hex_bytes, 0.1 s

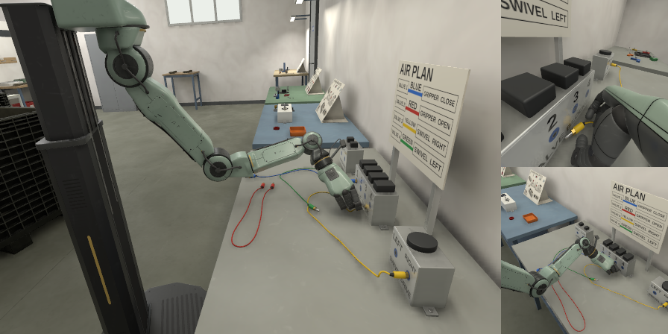R 333 526 884, 47 88 3, 7 0 -100, 22, tips 22 28 129, 22 85 131, 8 53 89, -13 48 80. Base. Camera 1343, -2 38 92, 100 5 0

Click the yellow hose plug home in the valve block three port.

7DF80383F800800800CE6800800800800800800800800800800800800800800800
